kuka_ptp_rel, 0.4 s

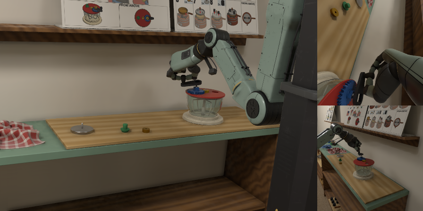R joints 1 -1 126 11 -72 -76, 604 5 1003, 60 -43 -67, 52 85 -8, 7, tips 23 37 128, 25 72 130, 8 54 76, -13 52 68. Torso joints 711. Camera -775 794 1303, 86 -43 -25, -43 -90 7

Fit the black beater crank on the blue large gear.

PTP_REL {A1 -0.71, A2 -1.09, A3 -1.16, A4 -0.60, A5 2.98, A6 -0.12}
GRIP(0.0)
